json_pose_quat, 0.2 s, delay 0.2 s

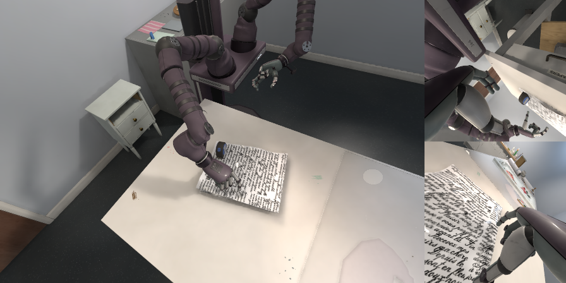R 431 -742 974, 6 -12 -99, 99 17 4, 82, tips 17 -24 137, 15 110 140, 6 35 80, -9 32 70, -22 32 62. L 363 -214 1031, 16 -98 -10, 92 11 38, 67, tips 15 -1 140, 24 -83 141, 6 -83 141, -9 -32 70, -22 -32 62. Camera 664 -994 1754, -40 42 -81, 83 54 -13
{"right": {"position": [0.431, -0.742, 0.974], "rotation": [0.060, 0.645, 0.762, -0.027], "gripper": 0.082, "thumb": [0.017, -0.024, 0.137], "index": [0.015, 0.110, 0.140], "middle": [0.006, 0.035, 0.080], "ring": [-0.009, 0.032, 0.070], "little": [-0.022, 0.032, 0.062]}, "left": {"position": [0.363, -0.214, 1.031], "rotation": [0.586, 0.583, 0.459, -0.326], "gripper": 0.067, "thumb": [0.015, -0.001, 0.140], "index": [0.024, -0.083, 0.141], "middle": [0.006, -0.083, 0.141], "ring": [-0.009, -0.032, 0.070], "little": [-0.022, -0.032, 0.062]}}

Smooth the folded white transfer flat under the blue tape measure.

{"right": {"position": [0.424, -0.751, 0.970], "rotation": [0.063, 0.617, 0.784, -0.034], "thumb": [0.016, -0.025, 0.137], "index": [0.015, 0.111, 0.140]}, "left": {"thumb": [0.015, -0.001, 0.139]}}
